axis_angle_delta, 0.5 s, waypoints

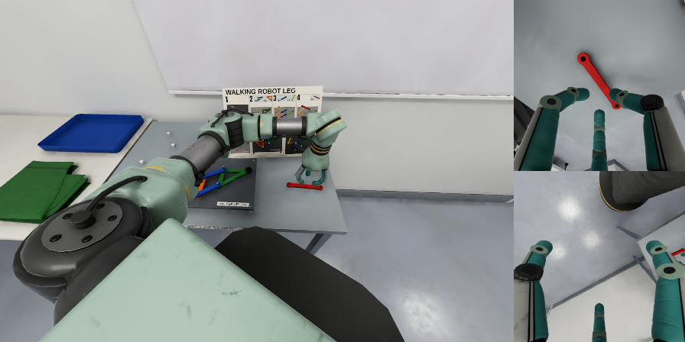R 384 -305 348, 0 0 -100, 56 83 0, 142, tips 0 -82 147, 71 41 147, -71 41 147. L 532 93 65, 0 0 -100, 92 39 0, 35, tips 0 25 146, 22 -13 147, -22 -13 147. Base. Head 33 50. Camera 92 40 582, 54 35 -76, 54 -84 0

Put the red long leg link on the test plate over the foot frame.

right position: 0.0 0.1 0.0
left position: 0.2 0.2 -4.1; rotation: -0.04 -0.07 1.00 3.8; gripper: 3.5; thumb: 0.0 -0.1 0.0; index: 0.0 0.0 -0.1; middle: 0.0 0.0 0.0
base: 0.0 0.0 0.0
